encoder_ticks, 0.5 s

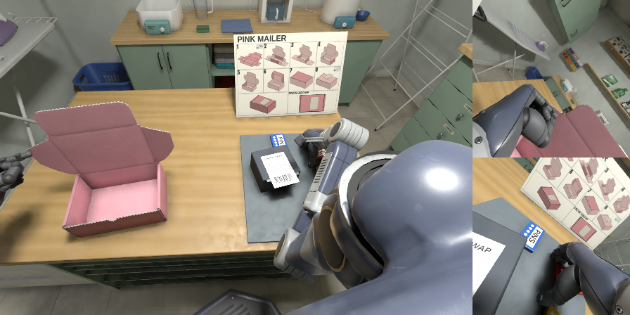R joints 30 15 28 102 12 -83 -29, 372 -501 877, 0 1 -100, 88 -47 -1, 75, tips 15 2 124, 21 92 125, 4 92 126, -13 93 122, -27 94 107. L joints 50 27 -40 91 74 -45 43, 610 196 1077, 40 -91 -6, -91 -41 12, 0, tips 21 -44 80, 17 -47 124, 6 -44 74, -10 -40 66, -23 -39 60. Torso joints 616. Base. Head -32 52. Camera 97 -40 1471, 52 -33 -79, -53 -85 0
2394,2213,2361,3207,2181,1104,1716,75,15,2,124,21,92,125,4,92,126,-13,93,122,-27,94,107,2622,2358,1591,3083,2886,1535,2537,0,21,-44,80,17,-47,124,6,-44,74,-10,-40,66,-23,-39,60,616,0,0,2048,1683,2639

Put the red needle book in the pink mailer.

2474,2310,2370,3164,2220,999,1568,79,15,0,124,21,94,125,4,94,126,-13,94,122,-27,95,107,2622,2357,1591,3083,2885,1535,2537,0,21,-45,81,17,-48,124,6,-44,75,-10,-40,66,-23,-39,60,616,0,0,2048,1684,2639
